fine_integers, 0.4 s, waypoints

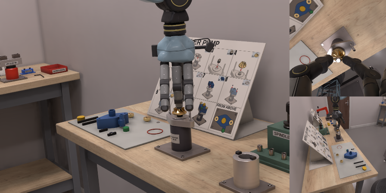R 686 -453 1002, 0 0 -100, -41 -91 0, 21, tips 0 -23 176, 30 122 160, 0 21 178, -30 124 157. Base. Camera 226 -1652 1334, 28 93 -24, 95 -31 -8
68558,-45263,100223,-30710,6538,8,2059,0,-2267,17566,3034,12159,15978,0,2122,17850,-3034,12449,15710,0,0,0

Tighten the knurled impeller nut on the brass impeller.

68365,-45286,100236,-31105,-4282,20,2051,0,-2257,17573,3034,12585,15559,0,2196,17835,-3034,12442,15718,3,-1,1
